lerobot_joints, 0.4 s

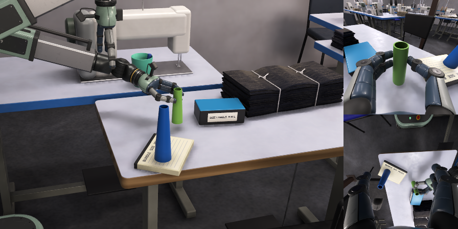R joints 1 114 103 0 -114 -91, 528 -182 322, 0 0 -100, 0 100 0, 126, tips 0 -75 146, 12 74 147, -12 74 147. L joints -7 73 180 89 -40 -11, 775 -80 116, 64 -73 -24, -75 -66 0, 26, tips 0 21 145, 12 -22 147, -12 -22 147. Torso joints 605. Camera 331 -1423 744, 28 85 -44, 96 -29 3
{"right_j1.pos": 1.4, "right_j2.pos": 113.9, "right_j3.pos": 102.7, "right_j4.pos": 0.0, "right_j5.pos": -113.9, "right_j6.pos": -91.4, "right_grip.pos": 100, "right_thumb_x.pos": 0.0, "right_thumb_y.pos": -74.9, "right_thumb_z.pos": 145.6, "right_index_x.pos": 11.5, "right_index_y.pos": 73.6, "right_index_z.pos": 146.7, "right_middle_x.pos": -11.5, "right_middle_y.pos": 73.6, "right_middle_z.pos": 146.7, "left_j1.pos": -7.3, "left_j2.pos": 72.5, "left_j3.pos": 180.3, "left_j4.pos": 89.3, "left_j5.pos": -39.9, "left_j6.pos": -11.0, "left_grip.pos": 20, "left_thumb_x.pos": 0.0, "left_thumb_y.pos": 20.6, "left_thumb_z.pos": 145.1, "left_index_x.pos": 11.5, "left_index_y.pos": -22.0, "left_index_z.pos": 146.5, "left_middle_x.pos": -11.5, "left_middle_y.pos": -22.3, "left_middle_z.pos": 146.6, "t1.pos": 605.0}

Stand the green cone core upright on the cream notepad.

{"right_j1.pos": 1.4, "right_j2.pos": 113.9, "right_j3.pos": 102.8, "right_j4.pos": 0.0, "right_j5.pos": -113.9, "right_j6.pos": -91.4, "right_grip.pos": 100, "right_thumb_x.pos": 0.0, "right_thumb_y.pos": -74.9, "right_thumb_z.pos": 145.6, "right_index_x.pos": 11.5, "right_index_y.pos": 73.6, "right_index_z.pos": 146.8, "right_middle_x.pos": -11.5, "right_middle_y.pos": 73.6, "right_middle_z.pos": 146.8, "left_j1.pos": -17.9, "left_j2.pos": 74.1, "left_j3.pos": 152.9, "left_j4.pos": 89.3, "left_j5.pos": -30.8, "left_j6.pos": -7.7, "left_grip.pos": 9, "left_thumb_x.pos": 0.0, "left_thumb_y.pos": 10.5, "left_thumb_z.pos": 141.8, "left_index_x.pos": 11.5, "left_index_y.pos": -13.3, "left_index_z.pos": 143.7, "left_middle_x.pos": -11.5, "left_middle_y.pos": -14.2, "left_middle_z.pos": 144.5, "t1.pos": 605.0}
